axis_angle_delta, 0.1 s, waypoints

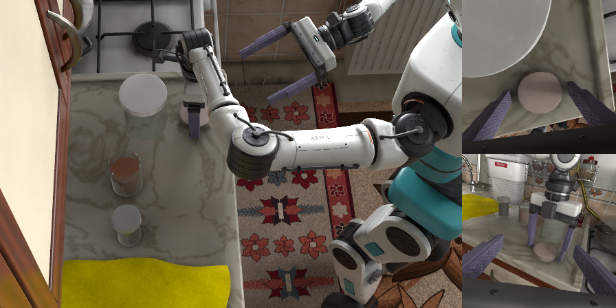R 419 230 1052, 37 89 -26, 92 -39 0, 128. L 501 348 946, 0 0 -100, 61 -79 0, 104. Camera -156 1067 2478, 30 -39 -87, -75 -66 4

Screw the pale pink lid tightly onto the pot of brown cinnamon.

right position: 0.1 0.0 0.0; rotation: 0.03 0.10 -0.99 0.4
left position: 0.0 0.0 -0.3; rotation: -0.34 -0.65 -0.68 0.3; gripper: 3.7
